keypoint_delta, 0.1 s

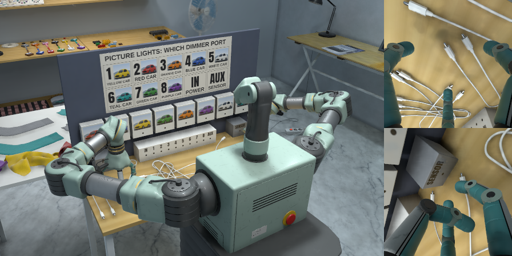R 266 844 1605, -31 76 57, 34 65 -68, 31, tips 0 28 102, 21 9 148, -17 11 147. L -268 862 1169, 0 100 0, -98 0 19, 110, tips 0 65 146, 54 -31 147, -54 -31 147. Base. Camera 924, 0 47 88, 100 0 0

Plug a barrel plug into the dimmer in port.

R504454485488497497486502488t500500500i499502500m498501500 L499504500517500497485500503t500494500i490506500m510506500
